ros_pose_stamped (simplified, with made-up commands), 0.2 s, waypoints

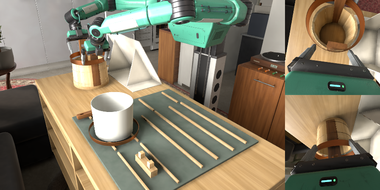R 616 -366 163, 7 50 -86, -99 15 0, 110. L 647 -175 164, -9 -49 -87, -99 17 0, 110. Base. Camera 1202 847 541, -58 -67 -45, -76 65 0
right_pose: {position: {x: 0.6163, y: -0.3664, z: 0.1631}, orientation: {x: -0.629, y: 0.732, z: 0.171, w: 0.197}}
right_gripper: {position: 0.1100}
left_pose: {position: {x: 0.6468, y: -0.1746, z: 0.1635}, orientation: {x: 0.624, y: -0.738, z: 0.165, w: 0.198}}
left_gripper: {position: 0.1100}
base: {forward: 0.0000, left: 0.0000, turn_left: 0.000}

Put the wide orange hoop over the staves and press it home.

right_pose: {position: {x: 0.6163, y: -0.3554, z: 0.1391}, orientation: {x: -0.629, y: 0.728, z: 0.178, w: 0.205}}
right_gripper: {position: 0.1099}
left_pose: {position: {x: 0.6444, y: -0.1824, z: 0.1381}, orientation: {x: 0.630, y: -0.729, z: 0.175, w: 0.203}}
base: {forward: 0.0000, left: -0.0002, turn_left: 0.000}
